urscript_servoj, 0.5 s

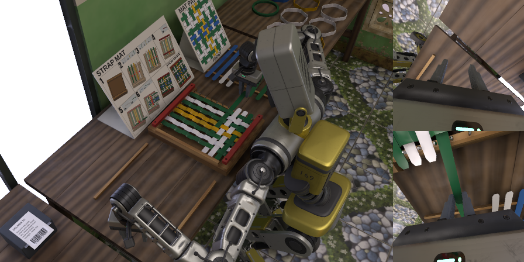R joints 94 62 -82 129 -81 97 -23, 331 -217 53, 0 0 -100, 100 3 0, 18. L joints 110 104 -85 104 91 -116 -62, 257 537 107, 0 0 -100, 88 48 0, 50. Torso joints 234. Base. Camera -202 878 1206, 38 -53 -76, -82 -58 0
servoj([1.6350, 1.0768, -1.4318, 2.2571, -1.4175, 1.7010, -0.4091]) # right
rq_move(212) # right
servoj([1.9274, 1.8230, -1.4778, 1.8113, 1.5942, -2.0191, -1.0761]) # left
rq_move(140) # left
set_torso([0.234])
set_base([0.000, 0.000, 0.0000])

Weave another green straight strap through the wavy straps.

servoj([1.6334, 1.0247, -1.4318, 2.2532, -1.4180, 1.6973, -0.3612]) # right
rq_move(223) # right
set_base([0.000, 0.000, -0.0002])
